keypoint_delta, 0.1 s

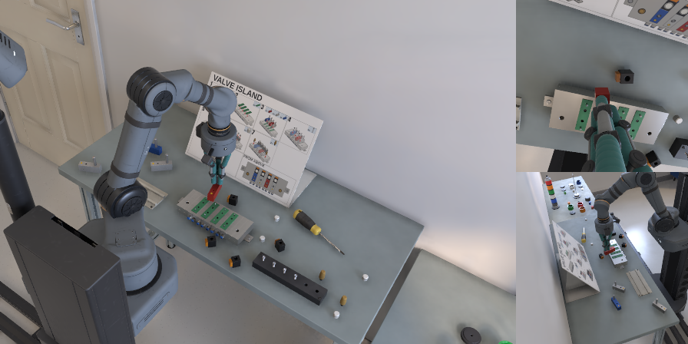R -41 1120 1117, 0 100 1, 91 0 42, 7. Base. Camera 2087, 5 69 72, 100 -7 0

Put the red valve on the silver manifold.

R516495459506500501495500489 B500500500
